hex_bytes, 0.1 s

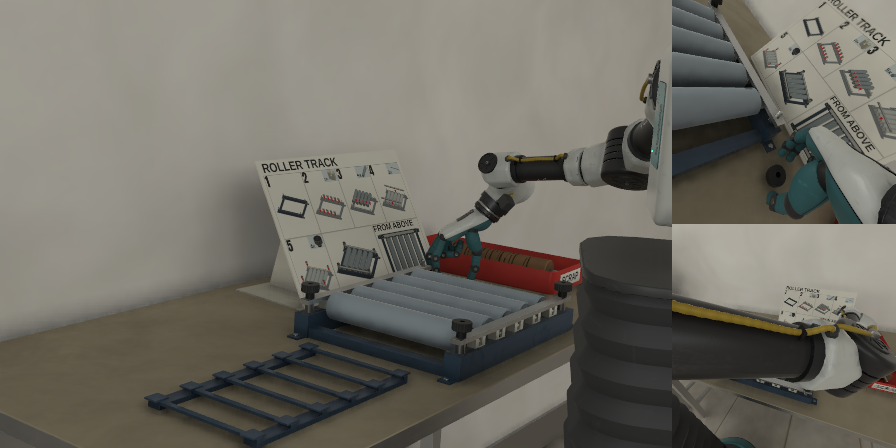R 269 492 2027, 0 100 0, -100 0 9, 50, tips 15 14 125, 24 79 125, 6 79 125, -10 40 66, -21 39 59. Base. Camera 532, 1 19 98, 100 -5 0

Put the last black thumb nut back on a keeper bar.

8008018278008008007B3800800800800800800800800800800800800800800800800800800
